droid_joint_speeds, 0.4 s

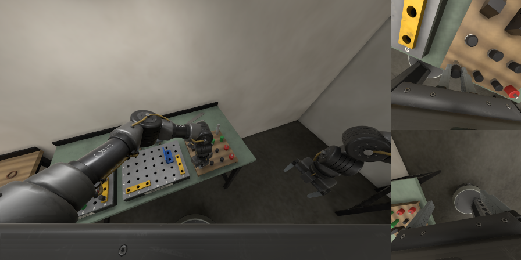R joints 96 77 -123 130 -68 -16 24, 309 -451 226, 0 0 -100, -91 -42 0, 110. L joints 69 -9 -112 68 -65 -12 23, 450 -36 82, 0 -1 -100, 58 -82 1, 22. Torso joints 942. Base. Head 0 51. Camera 127 -1 812, 63 0 -78, 0 -100 0

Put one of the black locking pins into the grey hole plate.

[0.00, -0.01, 0.00, 0.00, 0.00, 0.00, 0.01, 0.00, 0.22, 0.42, 0.10, 0.88, -0.19, -0.11, 0.40, 0.92, -0.001, 0.000, 0.000, 0.000, 0.00, 0.00]
